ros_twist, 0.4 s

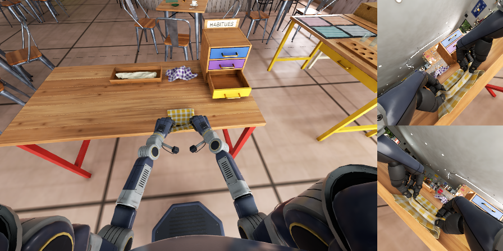R 564 -77 30, 59 21 -78, 73 26 63, 0, tips 17 45 124, 22 59 125, 5 53 127, -12 46 120, -27 51 110. L 565 42 31, 58 -22 -78, -73 28 -62, 0, tips 17 -45 122, 25 -56 126, 4 -52 124, -12 -48 121, -28 -49 110. Base. Head -6 54. Camera 105 -7 662, 58 -6 -81, -10 -100 0

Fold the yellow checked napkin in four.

right_twist: {linear: {x: -0.009, y: 0.001, z: -0.002}, angular: {x: 0.00, y: 0.00, z: 0.00}}
right_gripper: {position: 0.001}
right_thumb: {thumb_x: 0.000, thumb_y: 0.000, thumb_z: 0.000}
right_index: {index_x: 0.000, index_y: 0.000, index_z: 0.000}
right_middle: {middle_x: 0.000, middle_y: 0.000, middle_z: 0.000}
right_ring: {ring_x: 0.000, ring_y: 0.000, ring_z: 0.000}
right_little: {little_x: 0.000, little_y: 0.000, little_z: 0.000}
left_twist: {linear: {x: -0.015, y: 0.001, z: -0.003}, angular: {x: 0.00, y: 0.00, z: 0.00}}
left_gripper: {position: 0.000}
left_thumb: {thumb_x: 0.000, thumb_y: 0.000, thumb_z: 0.000}
left_index: {index_x: 0.000, index_y: 0.000, index_z: 0.000}
left_middle: {middle_x: 0.000, middle_y: 0.000, middle_z: 0.000}
left_ring: {ring_x: 0.000, ring_y: 0.000, ring_z: 0.000}
left_little: {little_x: 0.000, little_y: 0.000, little_z: 0.000}
cmd_vel: {linear: {x: 0.000, y: 0.000}, angular: {z: 0.000}}
head: {pan: 0.00, tilt: 0.00}
